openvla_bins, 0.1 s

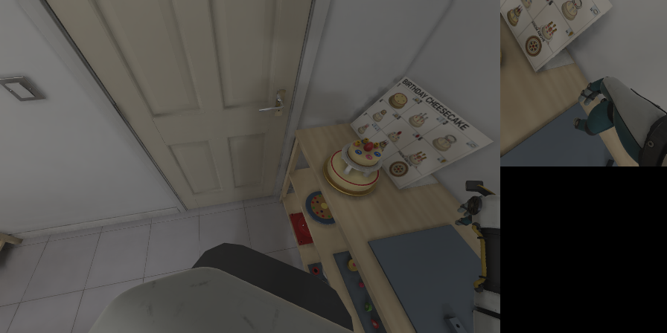R 656 154 568, 1 60 80, 77 -52 38, 34, tips 15 22 125, 24 71 126, 6 71 126, -10 40 66, -22 39 59. Base. Camera 696, 0 -60 -80

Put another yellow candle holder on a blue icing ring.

139 144 122 128 134 137 90 128 128 128 128 128 128 128 128 128 128 128 128 128 128 128 128 128 128
